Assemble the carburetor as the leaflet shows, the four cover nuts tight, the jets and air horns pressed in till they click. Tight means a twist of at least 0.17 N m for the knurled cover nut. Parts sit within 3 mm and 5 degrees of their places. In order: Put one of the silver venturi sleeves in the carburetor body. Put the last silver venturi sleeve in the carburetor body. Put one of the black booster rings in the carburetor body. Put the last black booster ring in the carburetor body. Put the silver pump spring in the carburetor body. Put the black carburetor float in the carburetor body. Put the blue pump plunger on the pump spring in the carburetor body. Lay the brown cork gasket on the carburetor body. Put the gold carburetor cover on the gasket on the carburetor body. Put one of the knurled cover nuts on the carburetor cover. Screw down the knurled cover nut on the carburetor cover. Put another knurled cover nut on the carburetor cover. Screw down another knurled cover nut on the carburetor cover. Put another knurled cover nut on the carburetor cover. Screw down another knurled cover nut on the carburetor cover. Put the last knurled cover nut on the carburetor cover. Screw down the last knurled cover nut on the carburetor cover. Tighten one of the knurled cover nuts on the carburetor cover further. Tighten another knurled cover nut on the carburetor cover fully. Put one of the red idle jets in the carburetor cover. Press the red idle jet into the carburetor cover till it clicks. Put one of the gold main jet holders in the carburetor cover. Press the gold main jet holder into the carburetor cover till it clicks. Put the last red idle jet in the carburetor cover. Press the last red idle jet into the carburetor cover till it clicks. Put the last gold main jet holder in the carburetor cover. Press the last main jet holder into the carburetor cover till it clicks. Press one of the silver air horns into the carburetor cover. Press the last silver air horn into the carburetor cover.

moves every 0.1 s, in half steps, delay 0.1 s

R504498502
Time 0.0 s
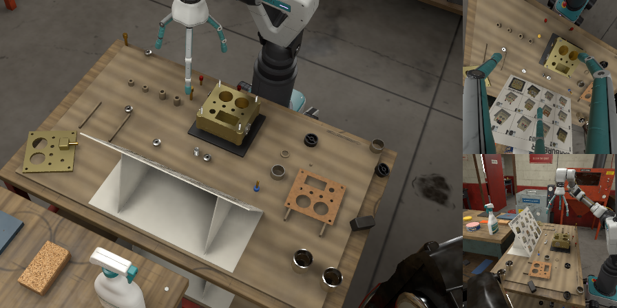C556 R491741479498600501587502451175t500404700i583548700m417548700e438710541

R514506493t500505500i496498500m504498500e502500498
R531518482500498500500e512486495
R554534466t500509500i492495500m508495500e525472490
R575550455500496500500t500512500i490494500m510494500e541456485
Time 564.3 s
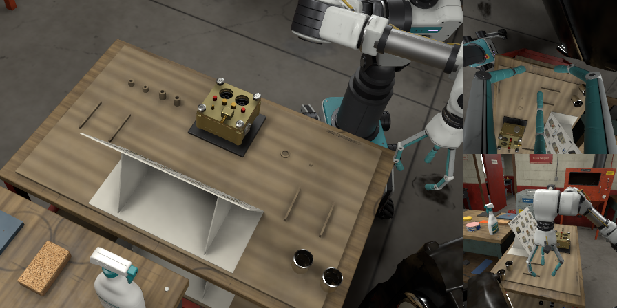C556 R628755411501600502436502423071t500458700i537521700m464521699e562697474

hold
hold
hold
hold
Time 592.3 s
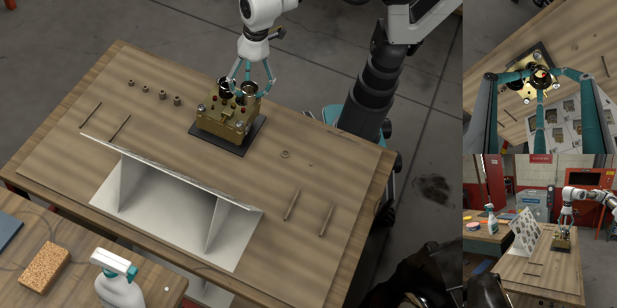C556 R529768482500600502506502400038t500475698i525514699m481511698e513708573

R495516518
hold
Ri478487492m518492494
hold
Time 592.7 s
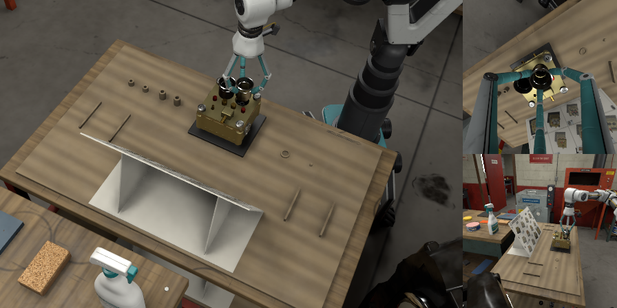C556 R527770485500600502510502400038t500475698i525514699m481511698e514708577

R502498502
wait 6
R502496498
hold
hold
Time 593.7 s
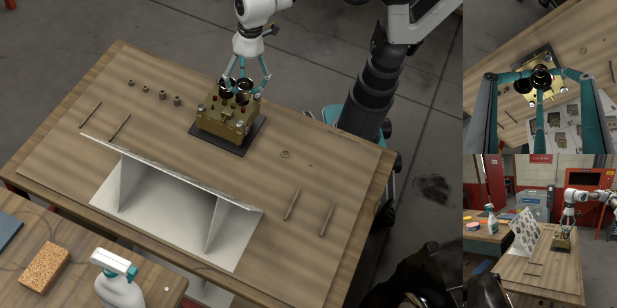C556 R527771485500600502510502400038t500475698i525514699m481511698e514708576

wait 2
R502498502
R502502500
R502506500t500513497i477488492
R502508500
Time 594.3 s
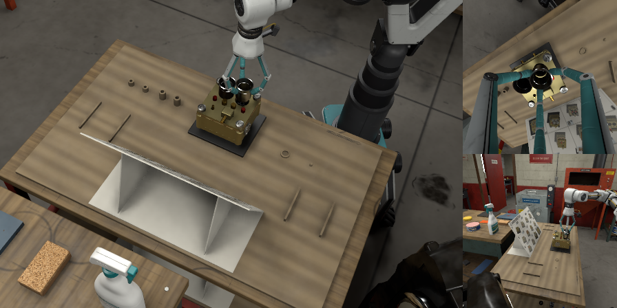C556 R527771484500600502510502400038t500475698i525514699m481511698e514708576

R502510500
R502512500
R502512500
R502512502
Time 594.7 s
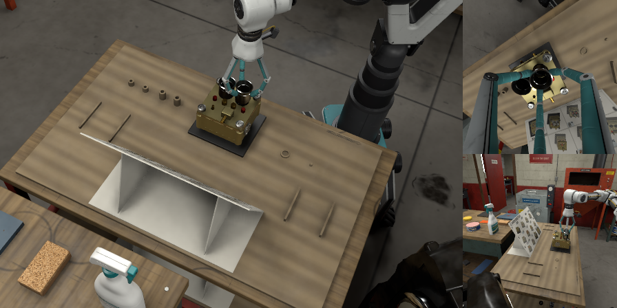C556 R527773484500600502510502400038t500475698i525514699m480511698e514708576

R502512504
R502512504
R502510502
R502514502i480486493m516494495
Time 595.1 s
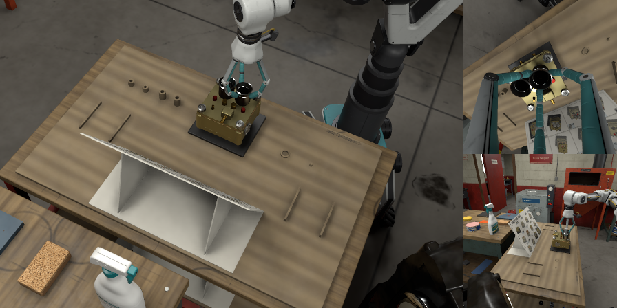C556 R527775484499600502510502400035t500476698i523514698m481510698e514708576

R504516500
R502498500
Ri478489493m514496497
hold
